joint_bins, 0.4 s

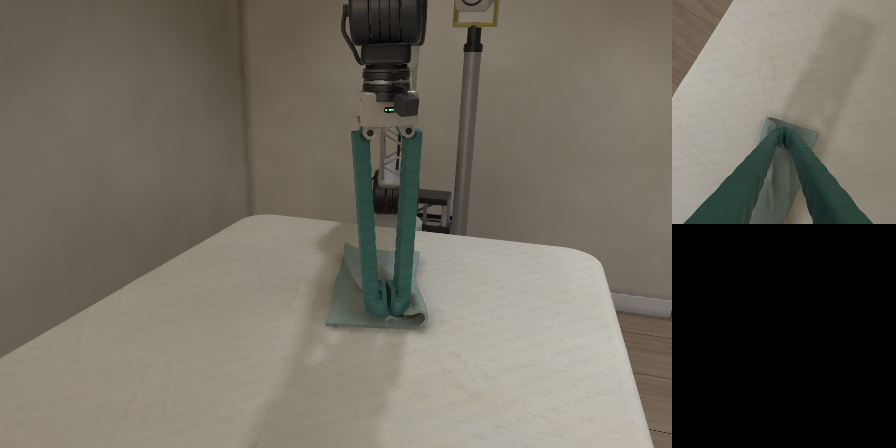R joints -12 39 58 2 83 -15, 1028 216 873, -2 3 -100, 45 -89 -3, 0. Torso joints 160. Camera 1768 397 1237, -90 -32 -31, -34 94 0

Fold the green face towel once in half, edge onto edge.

129 128 126 128 130 128 1 128
